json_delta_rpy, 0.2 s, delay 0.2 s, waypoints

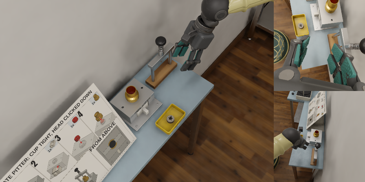R 671 58 208, 6 41 -91, 99 -15 0, 56. Camera 160 470 1118, 47 -20 -86, -52 -85 -9

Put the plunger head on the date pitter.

{"arm": {"position": {"x": 37.8, "y": -52.5, "z": 4.8}, "rotation": {"roll": 9.4, "pitch": -1.1, "yaw": 8.5}}}
